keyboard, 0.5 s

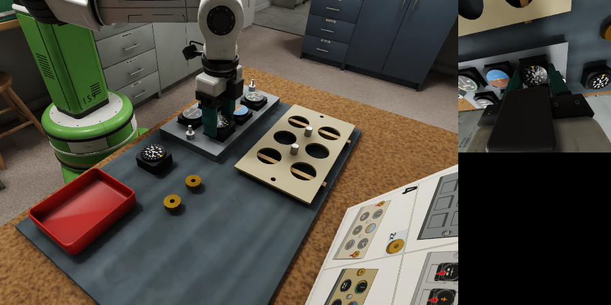R -8 368 517, 0 100 0, -55 0 -83, 53. Camera 421, 2 66 75, 100 -4 0

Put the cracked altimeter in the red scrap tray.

> r4 x6
